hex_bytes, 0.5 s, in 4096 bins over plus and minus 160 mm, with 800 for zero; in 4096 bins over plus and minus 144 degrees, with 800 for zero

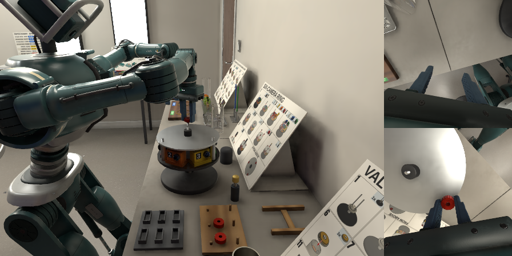R -21 312 873, 0 100 0, -81 0 59, 26. L -93 308 1103, 0 100 0, -49 0 -87, 62. Base. Camera 505, -1 37 93, 100 2 0

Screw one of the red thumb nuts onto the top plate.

7FE800862800800800D778008008008008008006F5800800800
